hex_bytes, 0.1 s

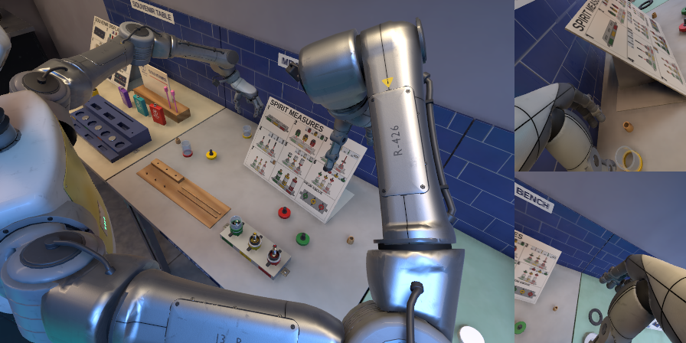R 184 392 434, 0 100 0, 87 0 49, 104, tips 9 -10 133, 25 112 135, 7 113 135, -11 113 131. L -37 756 1090, 0 100 0, -96 0 27, 58, tips 13 -14 134, 25 -88 135, 7 -88 135, -11 -44 71. Base. Camera 892, 0 72 70, 100 -1 0

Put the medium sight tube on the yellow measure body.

8058017FF8008008000008008008008008008008008008008008008007D981B884800800800709800800800800800800800800800800800800800800800
